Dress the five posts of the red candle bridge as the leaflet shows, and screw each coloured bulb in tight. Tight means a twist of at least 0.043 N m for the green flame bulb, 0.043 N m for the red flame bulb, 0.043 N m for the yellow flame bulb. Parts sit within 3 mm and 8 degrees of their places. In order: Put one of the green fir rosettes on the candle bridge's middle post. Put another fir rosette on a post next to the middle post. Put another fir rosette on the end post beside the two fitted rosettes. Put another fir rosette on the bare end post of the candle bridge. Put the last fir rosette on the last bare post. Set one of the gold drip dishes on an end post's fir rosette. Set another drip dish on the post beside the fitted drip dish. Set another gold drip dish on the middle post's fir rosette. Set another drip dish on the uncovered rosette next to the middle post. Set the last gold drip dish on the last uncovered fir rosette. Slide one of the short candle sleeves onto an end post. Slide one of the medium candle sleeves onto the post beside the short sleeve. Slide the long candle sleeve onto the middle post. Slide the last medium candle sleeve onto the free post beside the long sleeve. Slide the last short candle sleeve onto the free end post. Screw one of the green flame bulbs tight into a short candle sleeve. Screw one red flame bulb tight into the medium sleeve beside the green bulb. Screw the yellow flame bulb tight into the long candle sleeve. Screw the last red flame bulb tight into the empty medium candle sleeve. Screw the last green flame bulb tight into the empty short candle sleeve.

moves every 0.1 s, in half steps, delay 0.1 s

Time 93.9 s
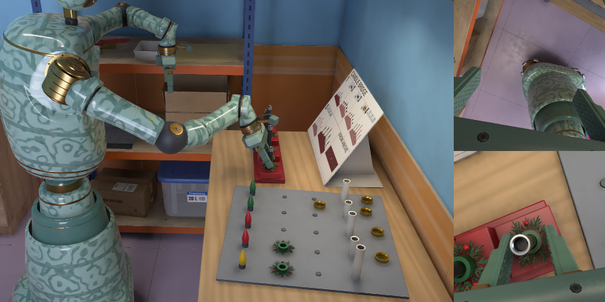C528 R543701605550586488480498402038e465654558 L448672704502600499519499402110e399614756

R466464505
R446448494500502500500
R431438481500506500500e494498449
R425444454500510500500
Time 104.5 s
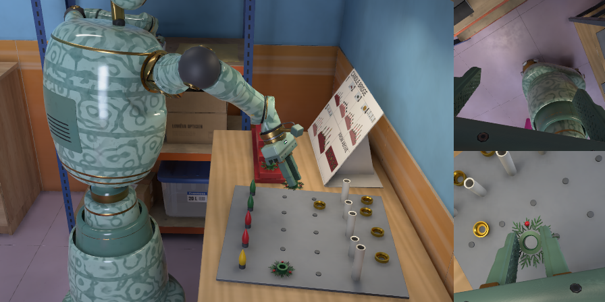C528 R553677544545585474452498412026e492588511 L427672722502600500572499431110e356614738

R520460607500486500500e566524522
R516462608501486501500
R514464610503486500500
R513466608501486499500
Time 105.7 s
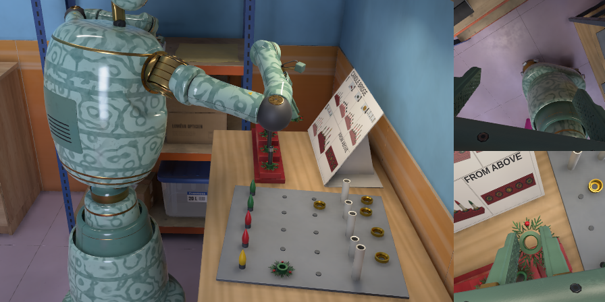C528 R559659614550586489482498402026e538629553 L427672723502600500572499431110e356614738

R482492616501486499500e528478603
R479498616501484499500e520478601
R476500613500484500500e512476597
R472504612501484501500e504484598
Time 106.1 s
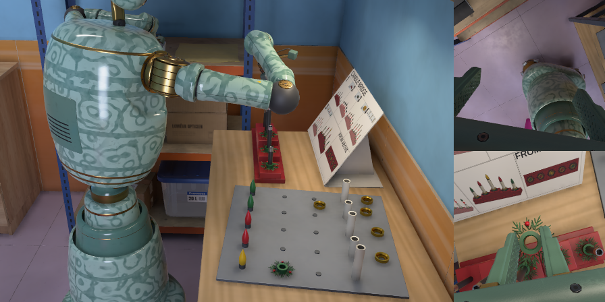C528 R556658639552585494493498400026e542624575 L427672723502600500572499431110e356614738

R471508611503486500500e495502598
R472512609503486500500
R470522608503486500500
R470534605503486500500
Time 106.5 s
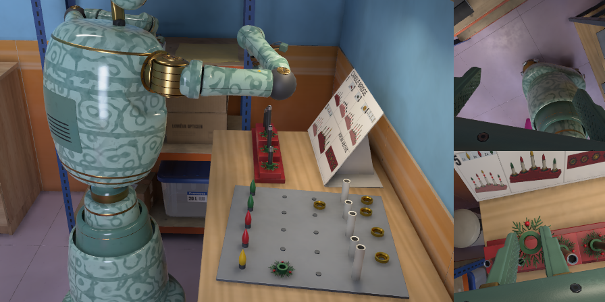C528 R551659663552586500503498400026e540626596 L427672723502600500572499431110e356614738

R474552592501486499500
R480566576501488499500
R486574552503492500500
R492570530503496500500
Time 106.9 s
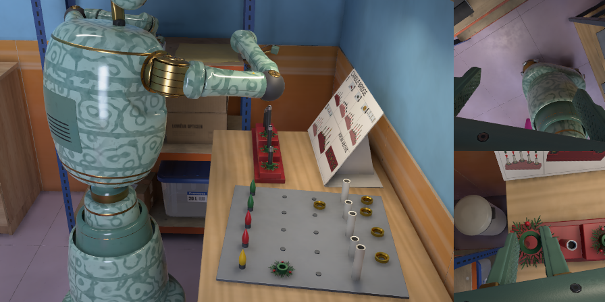C528 R546671681552586504512497401026e534637610 L427672723502600500572499431110e356614738

R495552512e485542502
R499534501
R500520500
R501508499
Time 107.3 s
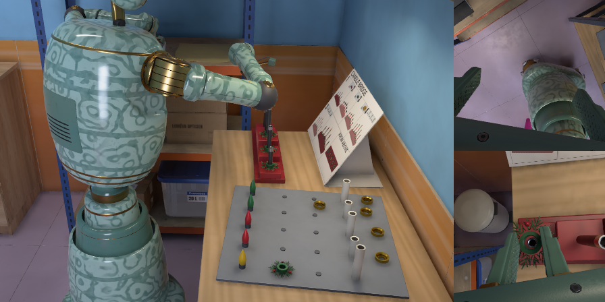C528 R545681684552585505513498401026e531643610 L427672723502600500572499431110e356614737

hold
hold
R496500499
R494504497
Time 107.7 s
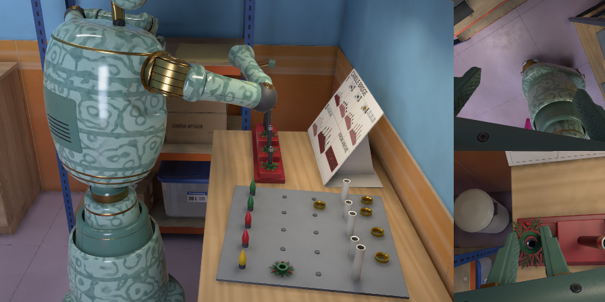C528 R545681684552585505513499401026e531643610 L427672723502600500572499431110e356614737

R496512499
R499520499
R500536500
R497554500
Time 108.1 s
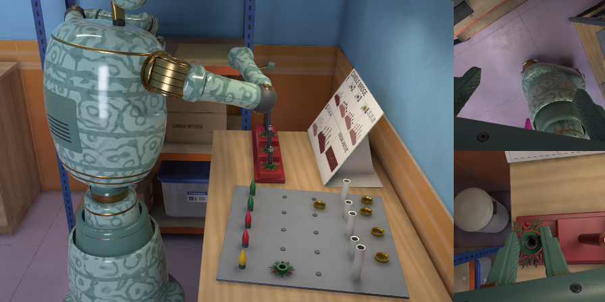C528 R544684684552585505513499401026e530646610 L427672723502600500572499431110e356614737

R497566500
R499566499500498500500
R499554499
R499536499
